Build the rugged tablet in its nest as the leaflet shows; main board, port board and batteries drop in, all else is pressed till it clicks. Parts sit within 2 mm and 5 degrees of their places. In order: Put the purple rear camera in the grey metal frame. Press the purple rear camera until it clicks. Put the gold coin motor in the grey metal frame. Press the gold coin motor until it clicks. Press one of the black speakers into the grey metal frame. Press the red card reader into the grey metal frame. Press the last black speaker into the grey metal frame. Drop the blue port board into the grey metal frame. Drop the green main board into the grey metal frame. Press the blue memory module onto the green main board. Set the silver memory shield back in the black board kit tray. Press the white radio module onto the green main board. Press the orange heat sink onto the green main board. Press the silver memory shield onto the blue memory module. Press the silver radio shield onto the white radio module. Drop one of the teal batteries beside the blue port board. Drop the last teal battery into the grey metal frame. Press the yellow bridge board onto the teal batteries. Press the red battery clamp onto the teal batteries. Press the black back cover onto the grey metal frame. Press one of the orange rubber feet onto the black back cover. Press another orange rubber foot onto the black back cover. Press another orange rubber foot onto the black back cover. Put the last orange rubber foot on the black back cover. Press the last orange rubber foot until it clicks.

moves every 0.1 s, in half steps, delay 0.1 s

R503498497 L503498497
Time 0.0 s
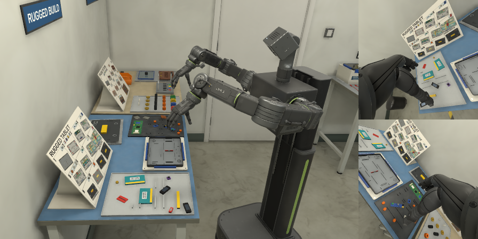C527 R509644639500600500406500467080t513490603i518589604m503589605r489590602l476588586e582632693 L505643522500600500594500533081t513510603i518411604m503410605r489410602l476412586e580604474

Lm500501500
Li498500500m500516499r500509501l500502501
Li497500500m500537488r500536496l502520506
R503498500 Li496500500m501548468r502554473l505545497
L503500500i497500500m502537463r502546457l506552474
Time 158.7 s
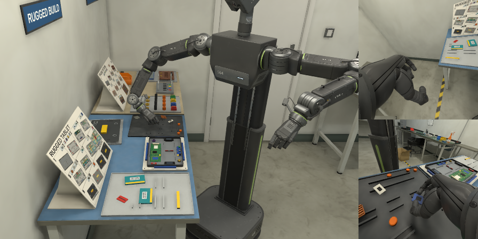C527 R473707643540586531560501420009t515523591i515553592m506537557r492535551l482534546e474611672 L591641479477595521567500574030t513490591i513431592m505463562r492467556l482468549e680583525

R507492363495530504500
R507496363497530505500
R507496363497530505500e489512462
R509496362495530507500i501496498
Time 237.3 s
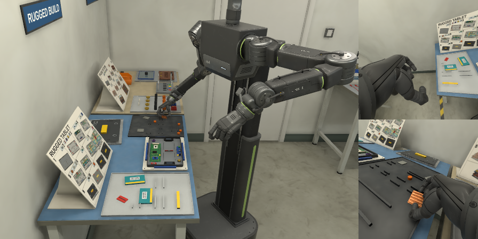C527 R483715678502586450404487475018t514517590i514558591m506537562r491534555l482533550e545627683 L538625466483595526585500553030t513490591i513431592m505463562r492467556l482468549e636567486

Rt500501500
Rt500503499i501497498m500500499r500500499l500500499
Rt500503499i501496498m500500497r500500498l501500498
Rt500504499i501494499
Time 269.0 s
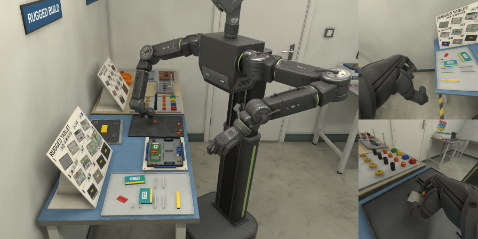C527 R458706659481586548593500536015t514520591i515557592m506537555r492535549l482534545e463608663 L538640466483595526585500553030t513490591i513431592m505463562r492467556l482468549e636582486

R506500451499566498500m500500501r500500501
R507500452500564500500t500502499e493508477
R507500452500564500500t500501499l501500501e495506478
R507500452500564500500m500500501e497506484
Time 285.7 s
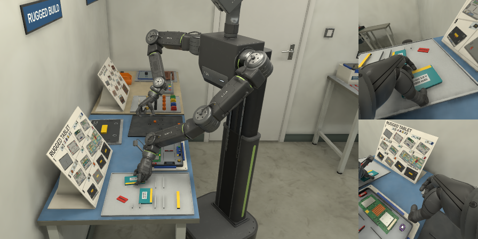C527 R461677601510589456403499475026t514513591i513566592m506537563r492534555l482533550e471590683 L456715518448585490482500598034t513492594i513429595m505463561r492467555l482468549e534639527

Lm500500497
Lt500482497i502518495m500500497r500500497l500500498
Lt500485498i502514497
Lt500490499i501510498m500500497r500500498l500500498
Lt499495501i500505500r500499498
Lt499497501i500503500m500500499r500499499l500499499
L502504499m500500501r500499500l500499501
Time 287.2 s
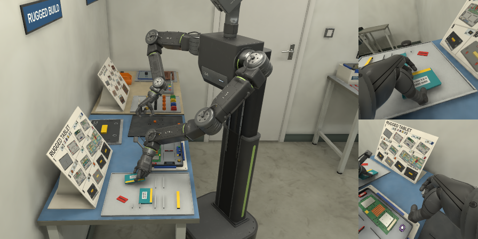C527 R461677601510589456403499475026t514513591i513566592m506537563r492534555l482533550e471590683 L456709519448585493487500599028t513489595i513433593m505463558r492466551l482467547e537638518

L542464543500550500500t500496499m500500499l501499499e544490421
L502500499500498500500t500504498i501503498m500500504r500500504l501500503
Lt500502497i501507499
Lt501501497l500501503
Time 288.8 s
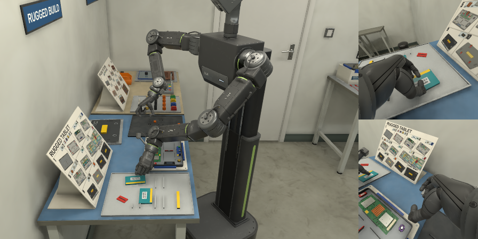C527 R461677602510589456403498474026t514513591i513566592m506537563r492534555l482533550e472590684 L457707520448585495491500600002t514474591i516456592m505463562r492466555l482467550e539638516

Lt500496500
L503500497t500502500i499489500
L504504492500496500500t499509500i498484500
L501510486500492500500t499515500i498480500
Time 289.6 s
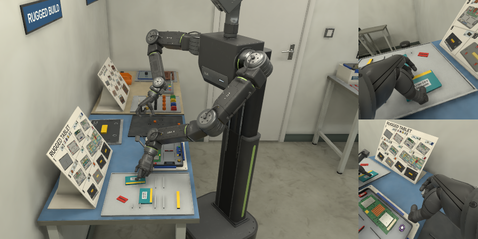C527 R461677602510589456403499475026t514513591i513566592m506537563r492534555l482533550e471590684 L457710518447585493486500599037t513493596i512425598m505463562r492466555l482467550e538639519

L505518496
R503498500
L503506500t500500501
hold
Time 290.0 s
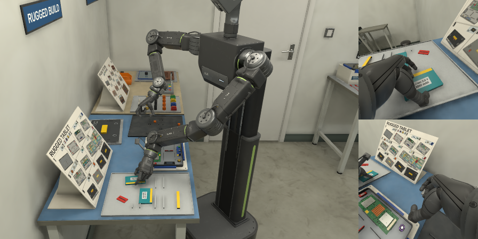C527 R461677602510589456403499475026t514513591i513566592m506537563r492534555l482533550e472590684 L457713517448585492485500599043t513498599i513423600m505463562r492466555l482467550e538639521

hold
hold
L503502500
L503504500t500498497i500503496
L501506502t500495494i500505494
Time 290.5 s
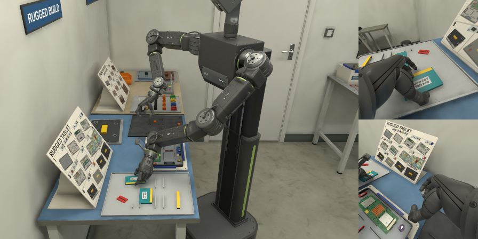C527 R461677602510589456403499475026t514513591i513566592m506537563r492534555l482533550e472590684 L457713517448585492485500599042t513498599i513423600m505463562r492466555l482467550e537640522

L500506500i500505494
L497508500t500496495i500505495
L497508500t500497496i500505497
L497506500t500496497i500505498
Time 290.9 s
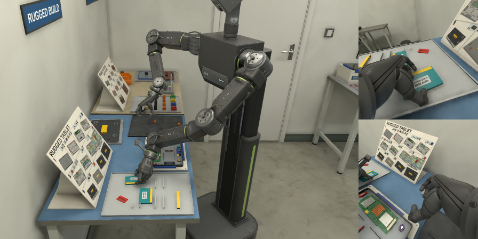C527 R461677602510589456403499475026t514513591i513566592m506537563r492534555l482533550e472590684 L456715517448585492485500599033t513493593i513430592m505463562r492466555l482467550e537640524

Lt500499499i500499500
Lt500493500i501506499m500500499r500500499l500500499
L502502499t500487499i501513498m500500497r500500497l500500498
Lt500482497i502517495l501500498
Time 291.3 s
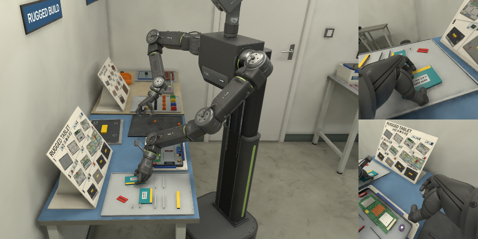C527 R461677602510589456403498475026t514513591i513566592m506537563r492534555l482533550e471590684 L456715518447585492485500599032t513492592i513430591m505463562r492466555l482467550e536640524

Lm500500497l501500498
Lm500500497r500500498l501499498
Lr500500498
Lm500500497r500500498l500500498
L502500499
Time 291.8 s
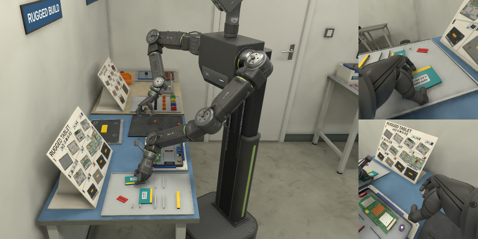C527 R461677602510589456403498475026t514513591i513566592m506537563r492534555l482533550e471590684 L456715518447585493485500599032t513491592i513430592m506463556r492466551l483467546e536640524

L502498499m500500498r500500498l500500498
L502492499m500500498r499500498
L503486500
L506472500
L508460504500504500500i503518495m500499498r500499499l500499499
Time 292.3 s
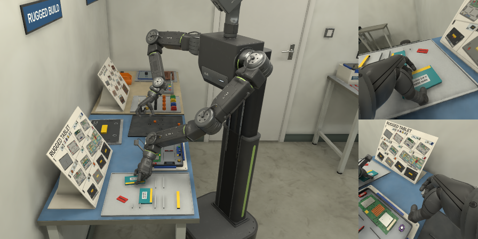C527 R461677602510589456403499475026t514513591i513566592m506537563r492534555l482533550e472590684 L456714518448585492485500599032t513491593i513430592m506463554r491466549l482467544e537639523

L515450511500514500500e516488442
L521446522500524500500
L531452534500538500500
L542464543500548500500r500499499l500499499
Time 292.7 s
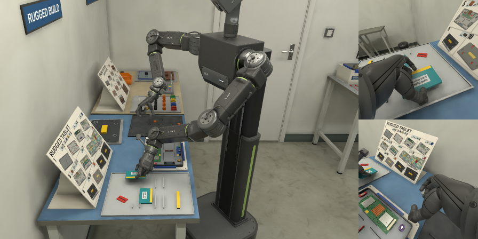C527 R461677602510589456403499475026t514513591i513566592m506537563r492534555l482533550e472590684 L458706521447585497495500600032t513491593i513430592m506462552r492465548l482466544e540638513

L548476551500556500500
L551486554500558500500
L552494556500560500500e539486444
L551498554501560502500e536484449
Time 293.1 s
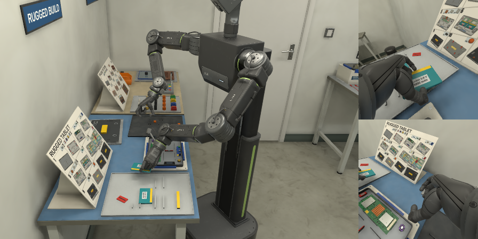C527 R461677602510589456403499475026t514513591i513566592m506537563r492534555l482533550e472590684 L465703529449585512524501597032t513491593i513430592m506462552r492464547l482465543e547637504

L549500555501562502500e531482453
L549502555502562499500e528482458
L551502557502562499500e523482462
L549500558502562499500e520482468
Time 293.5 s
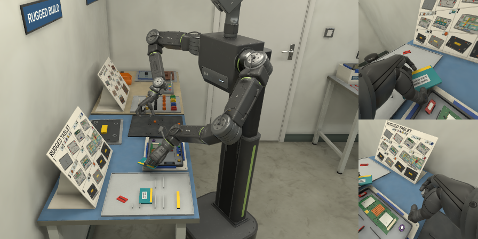C527 R461677602510589456403499475026t514513591i513566592m506537563r492534555l482533550e472590684 L472703538455585528553501585032t513491593i513430592m506462552r492464547l482465543e552634497

L549500558500562500500e517480470
L551500557500562500500e514480473
L552500556500562500500e509478474
L552498556502562499500e506478476
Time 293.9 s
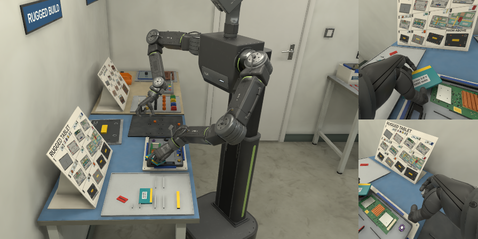C527 R461677602510589456403499475026t514513591i513566592m506537563r492534555l482533550e472590684 L479703547466585540577501564032t513491593i513430592m506462552r492464547l482465543e554631493

L551498557503562500500e499476480
L548498557503560500500
L549502558502562499500
L546504555500560500500
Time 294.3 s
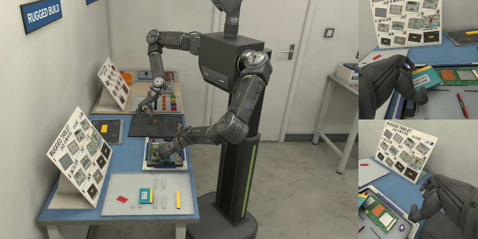C527 R461677602510589456403498475026t514513591i513566592m506537563r492534555l482533550e472590684 L487703556480585549593500537032t513491593i513430592m506462552r492464547l482465543e554628490

L543510550500556500500
L536516546500550500500
L528524534500538500500
L521528522500526500500
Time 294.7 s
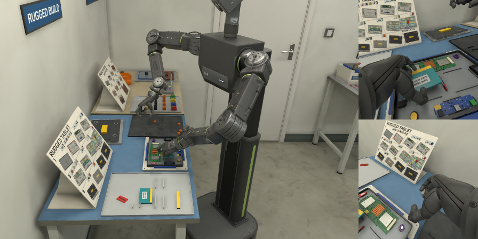C527 R461677602510589456403499475026t514513591i513566592m506537563r492534555l482533550e472590684 L493706563494585552599501510032t513491593i513430592m506462552r492464547l482465543e552627490

L513524512
L507518505e494506508
hold
L503504500500502500500
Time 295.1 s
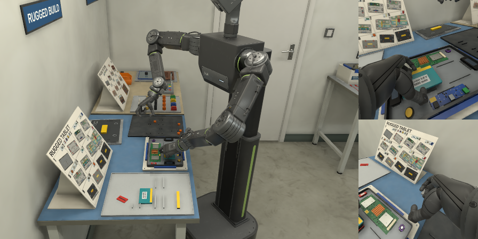C527 R461677602510589456403499475026t514513591i513566592m506537563r492534555l482533550e472590684 L494709565497585553600500504032t513491593i513430592m506462552r492464547l482465543e551628492

hold
hold
hold
L502504496497500505500
L502510493495502510500
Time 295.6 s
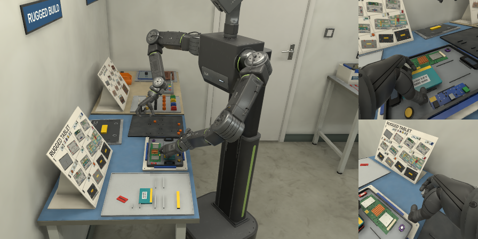C527 R461677602510589456403499475026t514513591i513566592m506537563r492534555l482533550e472590684 L494709565498585553600500504032t513491593i513430592m506462552r492464547l482465543e551628492

L502512493493502511500
L502512496
L502510499498500504500t502483495
L502508499
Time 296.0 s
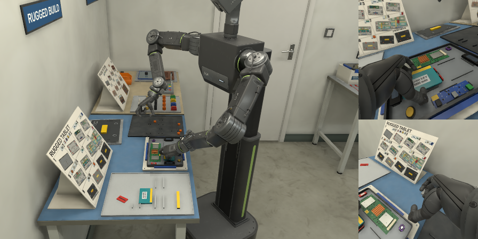C527 R461677602510589456403499475026t514513591i513566592m506537563r492534555l482533550e472590684 L494711564494586550600505503032t513491593i513430592m506462552r492464547l482465543e553631492

hold
hold
hold
hold
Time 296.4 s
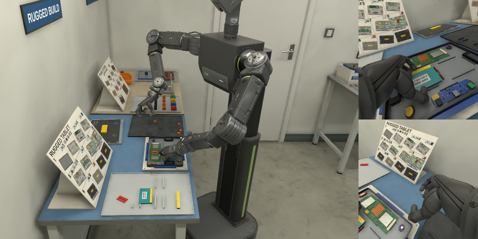C527 R461677602510589456403499475026t514513591i513566592m506537563r492534555l482533550e472590684 L494712564494586550600505503032t515490593i513430592m506462552r492464547l482465543e554632493

L503500500
L503502503
L502502506t498484495
L502500509
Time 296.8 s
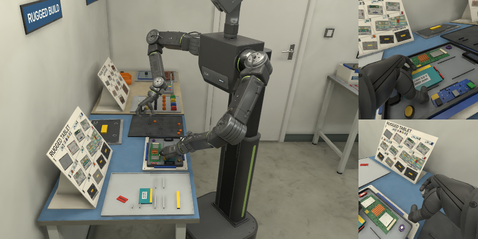C527 R461677602510589456403499475026t514513591i513566592m506537563r492534555l482533550e472590684 L494712564494586550600505503032t515490593i513430592m506462552r492464547l482465543e554632493

L505500509
L508502506
L512502505
L514502504
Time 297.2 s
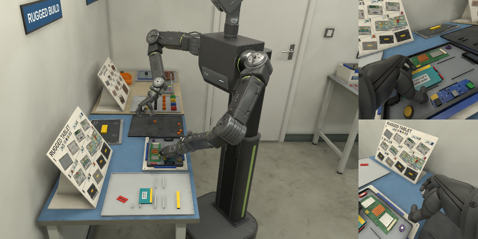C527 R461677601510589456403499475026t514513591i513566592m506537563r492534555l482533550e472590684 L494712565494586550600505503032t514489592i513429592m506462552r492464547l482465543e554632493

L512502505502500499500
L508502504503500495500
L505502503504500492500
L501502502504500492500
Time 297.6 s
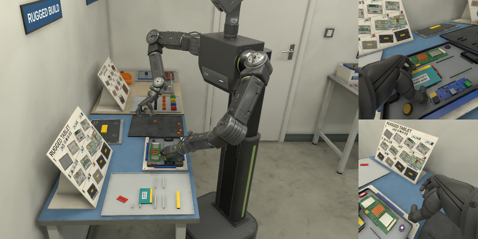C527 R461677602510589456403499475026t514513591i513566592m506537563r492534555l482533550e472590684 L495713565496586551600503503031t513489592i513428593m506462552r492464547l482465543e554632493

L501502502504500492500
L500502500502500493500
hold
hold
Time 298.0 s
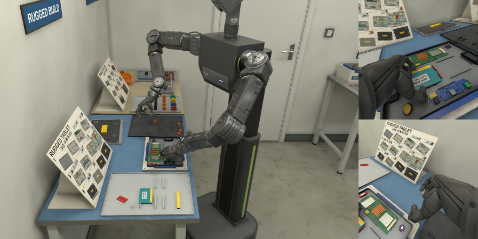C527 R461677602510589456403498475026t514513591i513566592m506537563r492534555l482533550e472590684 L495713565499585552600500503031t513489592i513428592m506462552r492464547l482465543e552630493

hold
L503502500502500499500
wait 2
L503500500t500489497i502515496
Lt500496499i501505499
L501498502t500501500i500500501
L501496502t499501500i500498502
